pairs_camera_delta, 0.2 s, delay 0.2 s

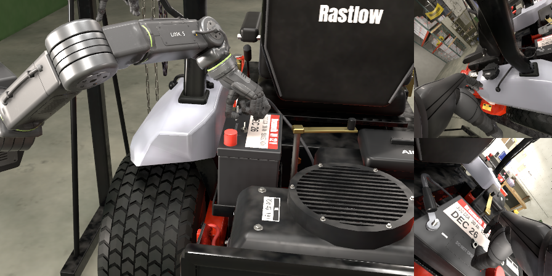R 84 -37 1086, -2 93 37, 99 7 -13, 18, tips 14 18 90, 14 60 91, 5 37 62, -9 33 56, -18 33 50. L -214 -298 1215, -1 89 45, -81 26 -53, 81, tips 13 10 103, 18 -89 104, 3 -90 105, -11 -90 102, -24 -88 86. Camera 1780, 0 -89 -45

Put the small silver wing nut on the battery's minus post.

R: position x=-1 y=+3 z=-3 rotation rx=-1.0 ry=+0.1 rz=+0.0 grip=-4 thumb thumb_x=+0 thumb_y=+2 thumb_z=-1 index index_x=+0 index_y=-3 index_z=-1 middle middle_x=+0 middle_y=+0 middle_z=+1 ring ring_x=+0 ring_y=+0 ring_z=-1 little little_x=+0 little_y=+0 little_z=+0 | L: position x=+0 y=+0 z=+1 rotation rx=+0.0 ry=+0.0 rz=-0.1
